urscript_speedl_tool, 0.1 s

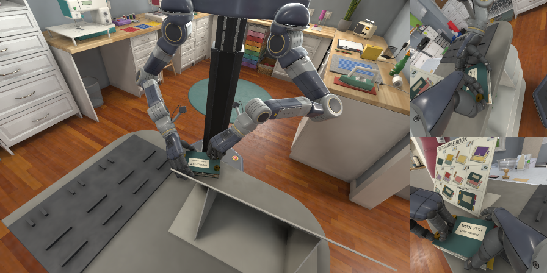R -4 573 456, 69 72 -10, -7 -7 -100, 96, tips 13 -14 121, 21 116 118, 2 93 125, -12 117 116, -28 114 95. L 91 557 485, 1 100 0, 95 -1 30, 13, tips 18 -33 123, 23 -61 124, 6 -63 124, -10 -40 61, -21 -40 55. Base. Camera 597, 5 69 73, 100 -7 0

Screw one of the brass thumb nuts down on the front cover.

speedl(in_tool([0.000, 0.000, 0.000, 0.00, 0.00, 0.00]), a=5) # right
rq_move(18) # right
set_thumb([0.000, 0.000, 0.000]) # right
set_index([0.000, 0.000, 0.000]) # right
set_middle([0.000, 0.000, 0.000]) # right
set_ring([0.000, 0.000, 0.000]) # right
set_little([0.000, 0.000, 0.000]) # right
speedl(in_tool([-0.004, -0.003, 0.000, -0.04, 0.00, 1.75]), a=5) # left
rq_move(255) # left
set_thumb([-0.016, 0.003, 0.006]) # left
set_index([0.000, 0.000, 0.000]) # left
set_middle([0.000, 0.000, 0.000]) # left
set_ring([0.000, 0.000, 0.000]) # left
set_little([-0.003, -0.011, -0.012]) # left
set_base([0.000, 0.000, 0.00])
